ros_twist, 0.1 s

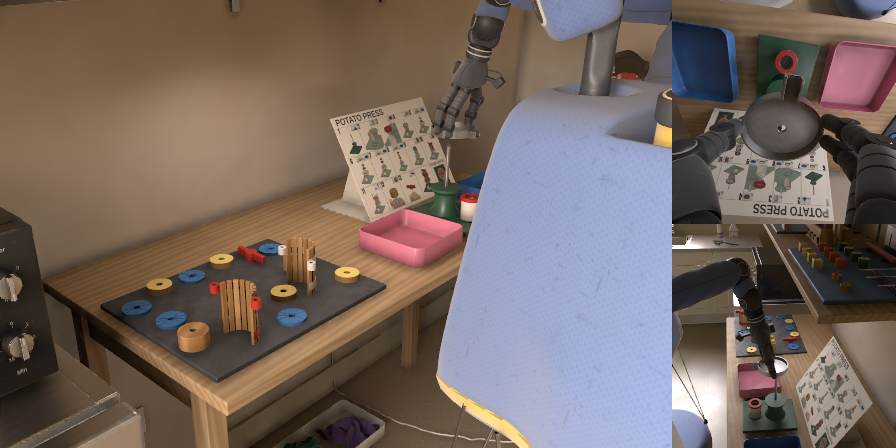R 647 -471 266, 25 4 -97, -16 99 0, 102, tips 0 -65 177, 15 57 178, -15 60 178. Base. Camera -376 844 645, 70 -61 -37, -66 -75 0

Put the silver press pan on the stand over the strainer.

twist: {linear: {x: 0.021, y: -0.006, z: -0.028}, angular: {x: 0.00, y: 0.00, z: 0.00}}
gripper: {position: 0.087}
thumb: {thumb_x: 0.000, thumb_y: 0.000, thumb_z: 0.000}
index: {index_x: 0.000, index_y: 0.000, index_z: 0.000}
middle: {middle_x: 0.000, middle_y: 0.000, middle_z: 0.000}
cmd_vel: {linear: {x: 0.000, y: 0.000}, angular: {z: 0.00}}
